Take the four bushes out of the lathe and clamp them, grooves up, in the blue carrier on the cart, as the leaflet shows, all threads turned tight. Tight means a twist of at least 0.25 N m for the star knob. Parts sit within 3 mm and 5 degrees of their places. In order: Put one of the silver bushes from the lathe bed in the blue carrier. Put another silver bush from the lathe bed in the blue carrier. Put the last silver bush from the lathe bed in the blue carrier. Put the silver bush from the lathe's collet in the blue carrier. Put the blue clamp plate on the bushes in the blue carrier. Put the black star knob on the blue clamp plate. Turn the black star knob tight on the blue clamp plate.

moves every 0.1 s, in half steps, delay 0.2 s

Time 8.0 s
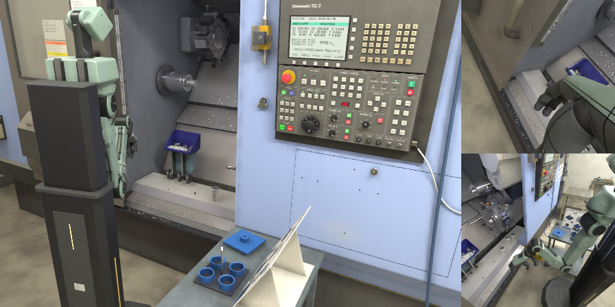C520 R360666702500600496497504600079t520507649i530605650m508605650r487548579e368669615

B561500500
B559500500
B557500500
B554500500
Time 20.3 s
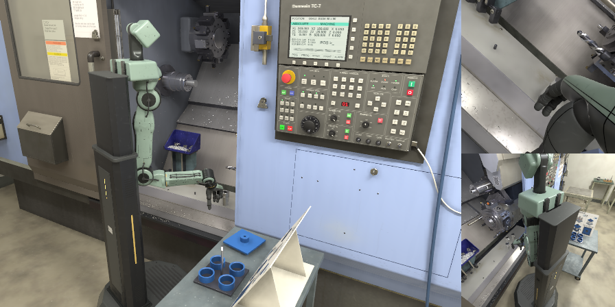C520 R476746722500600500534500594079t520507649i530605650m509605649r487548579e387679673

R513496514500518500500
R520496519500524500500
R523496523500528500500
R523496523500530500500
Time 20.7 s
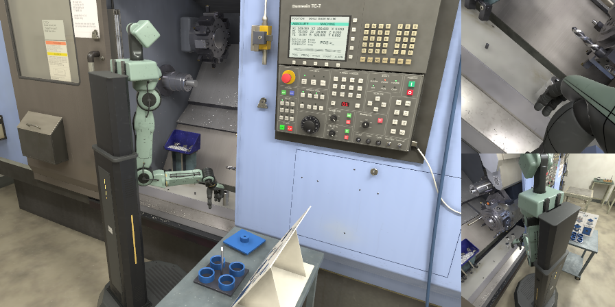C520 R478745724500600500543500590079t520507649i530605650m509605649r487548579e387679673

R523494523501528498500
R523494523501528498500
R523496523501530498500
R523496523500530500500
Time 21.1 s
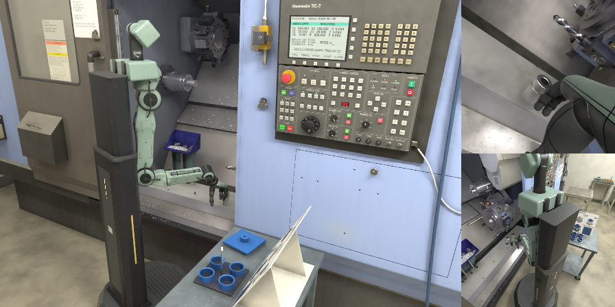C520 R483744729500600500561501579079t520507649i530605650m509605649r487548579e388679672

R523496523500528500500
R523496523501528498500
R523496523501530498500
R523494523501530498500
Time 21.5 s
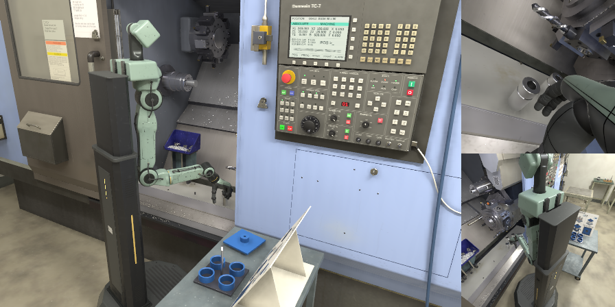C520 R488744734499600500578501563079t520507649i530605650m509605649r487548579e391680672

R522494525500530500500
R522496525500528500500
R524496525501528498500
R518498529500528500500
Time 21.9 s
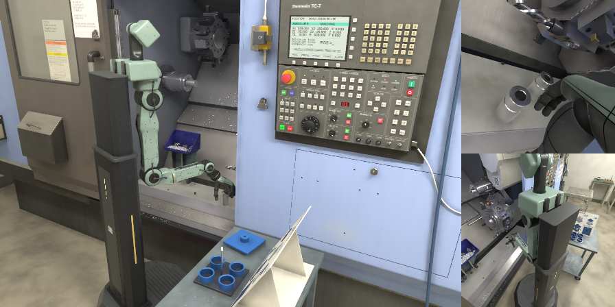C520 R493742739500600500590500543079t520507649i530605650m509605649r487548579e396680674

R514500539500524500500
R504508547500514500500
R493512551500506500500
R489514545
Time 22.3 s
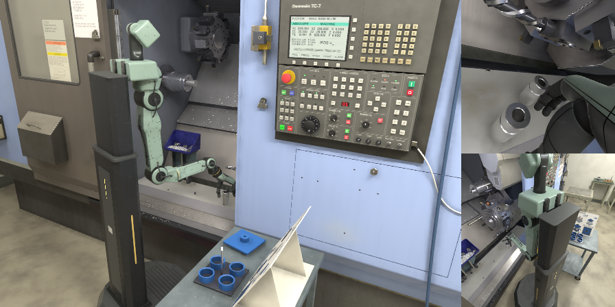C520 R497743747500600500597500525079t520507649i530605650m509605649r487548579e402680679

R490514535
R494508519
hold
hold
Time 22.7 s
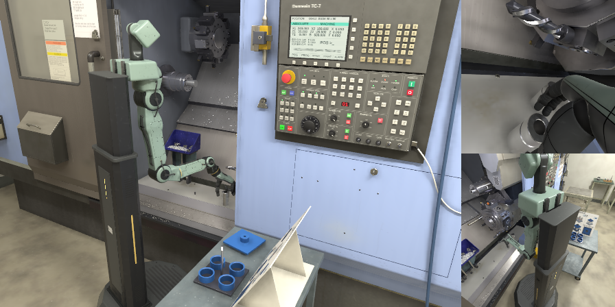C520 R495746756500600500597500524079t520507649i530605650m509605649r487548579e406680683

R500500500500500500500
hold
Rt500501500i500499500m499498500
Rt500505500i500495500m499495500
Rt500508500i500492500m500492500
Rt500510500i500490500m500490500
Rt500511500i500490500m500489500
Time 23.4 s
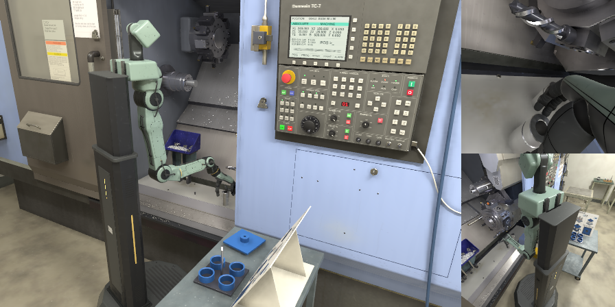C520 R495746756500600500597500524076t520508649i530603650m508603649r487548579e406679683

Rt500510500i500489500m500489500
Rt500509500i500489500m500489500
Rt500509500i500489500m500489500
Rt499501500i500494500m500501500
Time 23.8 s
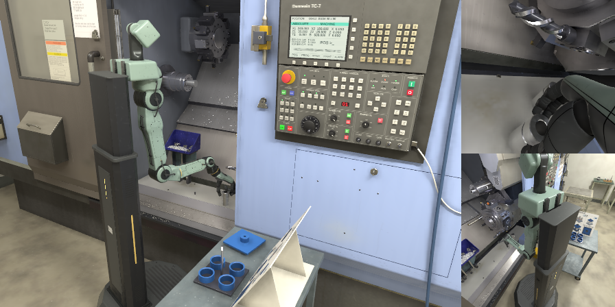C520 R495746756500600500597500524050t520521649i530590650m508589650r487548579e406679683

Rt500505499i500498499m500498499
Rt501518496i499493498m500493497r500501497
Rt502523494i499491497m500489496r500500496
R498496499i499490498
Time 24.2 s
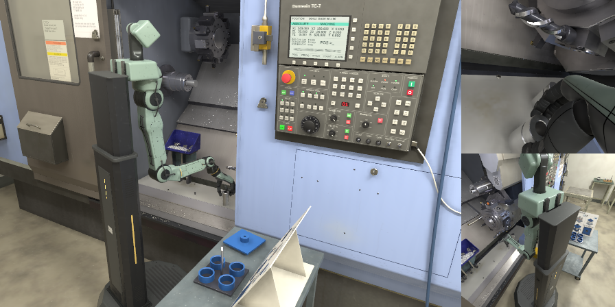C520 R495746756500600500597500524043t520523649i531583650m508586650r487548579e406679683

R492484494t501522495i499488497m499487496r500500497
R483472488t501524494i499487497m499486496r500500497
R473476482t502527493i498486496m499485495r500500497
R469484480t502529492i498485496m500485495r500501497
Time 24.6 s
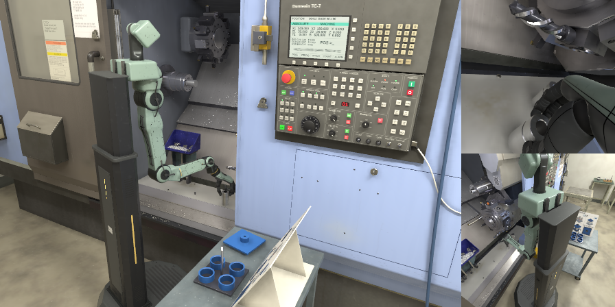C520 R494745755500600500597500524039t520525648i531583650m508585649r487548575e405680682

R480492487t502532491i498484496m500483494r500501497
Rr500501497
Rr500501497
hold
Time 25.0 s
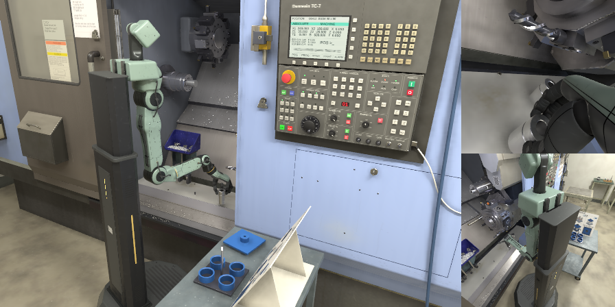C520 R488741752500600500597500524039t520525648i531582650m508584650r487549571e401680678

R497496497
R486486481498502504500r500501499
R478474460497504507500
R474460439496504509500
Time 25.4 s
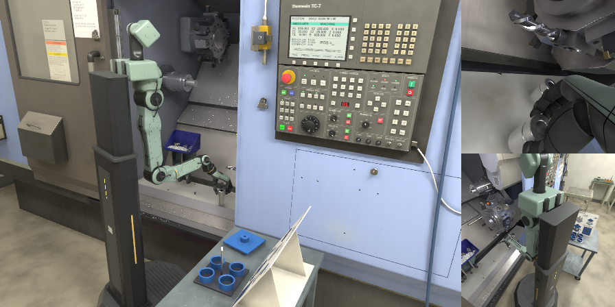C520 R488741752500600500597500524039t520525649i532582650m508584650r486550568e401680678

R475450422495506511500
R480442415495508511500
R482440414495508511500
R485440413496506509500
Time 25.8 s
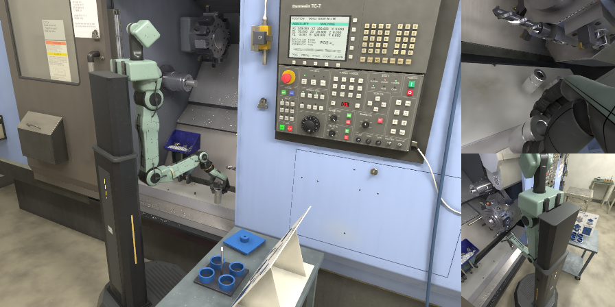C520 R483733739493600498598507521038t520525649i532581650m508584650r486551568e394680672

R488440410494506508500
R490440411494508508500
R490440411494508508500
R489442408494508508500
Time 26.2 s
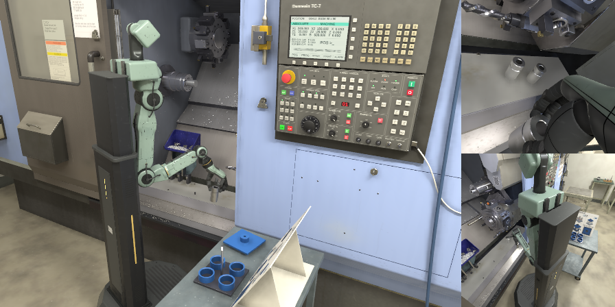C520 R479720720487599496598514515038t520525649i532581650m508584650r486551568e387679668

R490446407493508506500
R491448405494508504500t504532491i497485496
R493452404495508502500
R501456402496508500500
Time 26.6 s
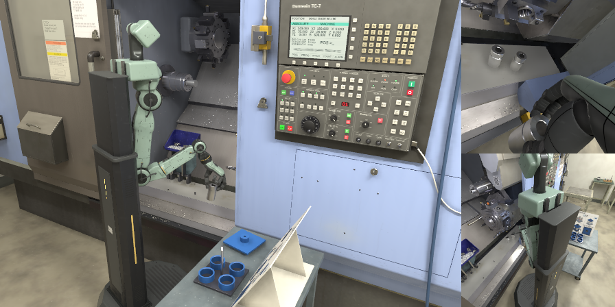C520 R477708700482598495598519509038t520525649i532581650m508584650r486551568e382678671

R507460403494508498500
R515462404494508498500
R519462404494508498500
R522464403494508498500
